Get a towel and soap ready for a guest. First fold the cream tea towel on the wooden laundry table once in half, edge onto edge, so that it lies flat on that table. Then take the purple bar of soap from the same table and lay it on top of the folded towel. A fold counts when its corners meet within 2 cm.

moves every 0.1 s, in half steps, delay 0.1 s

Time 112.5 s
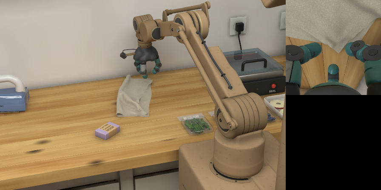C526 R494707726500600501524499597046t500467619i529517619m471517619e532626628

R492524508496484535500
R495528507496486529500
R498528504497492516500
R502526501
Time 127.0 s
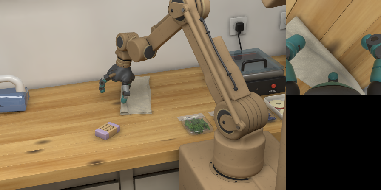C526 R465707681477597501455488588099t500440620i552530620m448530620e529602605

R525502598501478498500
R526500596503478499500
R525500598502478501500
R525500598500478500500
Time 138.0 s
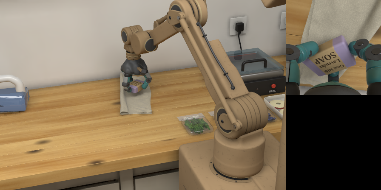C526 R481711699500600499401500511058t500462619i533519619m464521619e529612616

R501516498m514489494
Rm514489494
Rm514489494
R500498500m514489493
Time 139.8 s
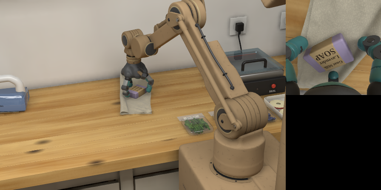C526 R482714699500600499401500511090t500444619i547527620m451528620e528612616

R507426490
R519420471
R531420453
R538422442
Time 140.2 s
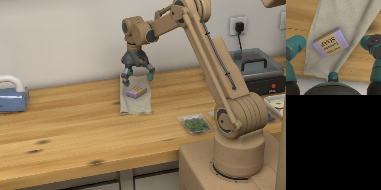C526 R483698696500600499401500511097t500441619i551529619m449529620e532604610

R536428442
R531438448
R528448455
R524460465
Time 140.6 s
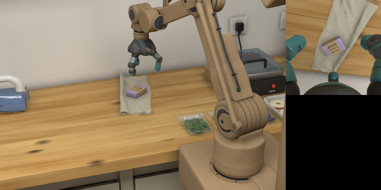C526 R491682684500600500401500511097t500441619i551529619m449529620e540592596

R518468473
R509482484
R502494494
hold
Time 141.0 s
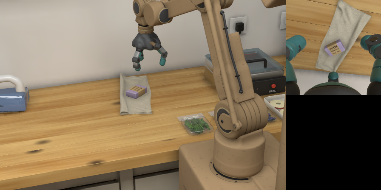C526 R495675678500600500401500511097t500441619i551529619m449529620e544588589

hold
hold
hold
hold
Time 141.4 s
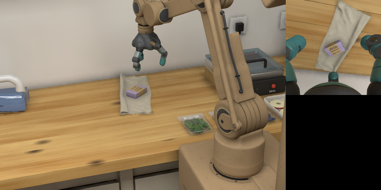C526 R495675678500600499401500511097t500441619i551529619m449529620e544588589

hold
hold
hold
hold
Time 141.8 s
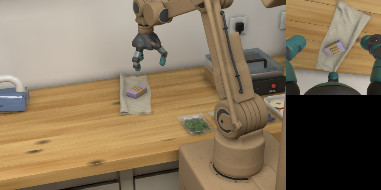C526 R495675678500600499401500511097t500441619i551529619m449529620e544588589

done
